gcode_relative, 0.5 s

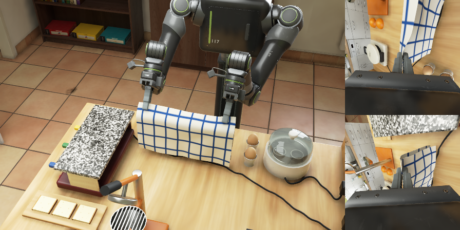R 631 -230 1131, 70 0 -72, -72 0 -70, 3. L 629 60 1131, 65 -7 -76, -76 -2 -65, 3. Camera 1641 159 2025, -73 -21 -66, -27 96 -1

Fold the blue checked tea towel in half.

T1 G91 G1 X0.0 Y0.0 Z0.0 A0.0 B0.0 C0.0 S6.1
T2 G91 G1 X0.0 Y0.0 Z0.0 A0.0 B0.0 C0.0 S0.0
